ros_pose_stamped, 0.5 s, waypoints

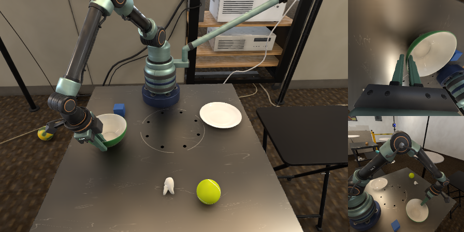R 347 -188 52, -29 15 -95, -96 -5 28, 11. Camera 831 25 570, -77 3 -64, 4 100 0
pose: {position: {x: 0.3474, y: -0.1881, z: 0.0519}, orientation: {x: 0.708, y: -0.687, z: -0.159, w: 0.045}}
gripper: {position: 0.0109}

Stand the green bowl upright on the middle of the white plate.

pose: {position: {x: 0.3479, y: -0.1842, z: 0.0679}, orientation: {x: 0.713, y: -0.683, z: -0.155, w: 0.043}}
gripper: {position: 0.0000}
